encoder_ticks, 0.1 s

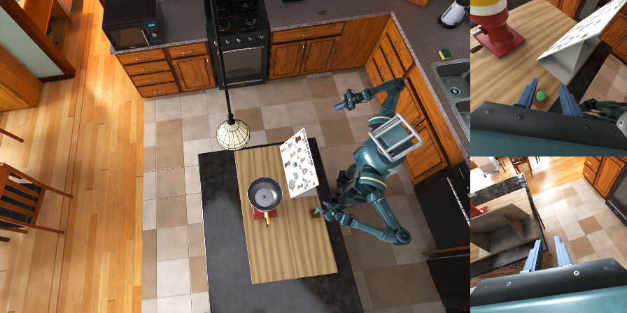R joints 56 98 -22 143 -85 65 35, 363 -266 1271, 69 26 -67, 35 -94 -1, 24. L joints 93 138 -86 138 -62 58 -36, 258 399 1156, 60 -35 -72, -50 -86 0, 44. Torso joints 509. Base. Camera 504 941 2900, 21 -35 -91, -92 -37 -7
2689,3159,1793,3680,1084,2791,2442,24,3103,3614,1070,3614,1338,2707,1635,44,509,0,0,2048

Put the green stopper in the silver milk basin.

2689,3159,1792,3680,1083,2790,2443,24,3109,3639,1017,3578,1342,2723,1540,44,509,0,0,2048
